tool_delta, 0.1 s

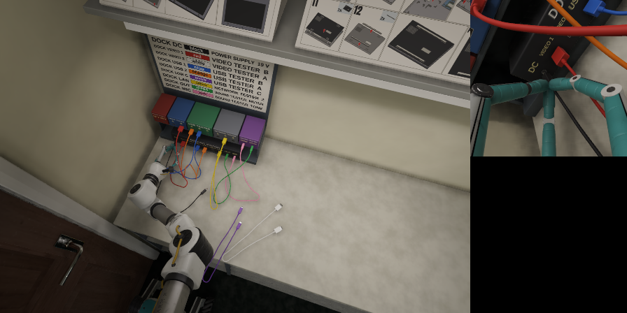R -274 1049 599, 23 35 91, -6 94 -34, 0, tips 0 -6 199, 7 3 199, -4 3 200. Base. Camera 1097, 1 88 47, 100 -1 0

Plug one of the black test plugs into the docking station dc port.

R501498504500500500501t500504499i496498498m506496498 B500500500
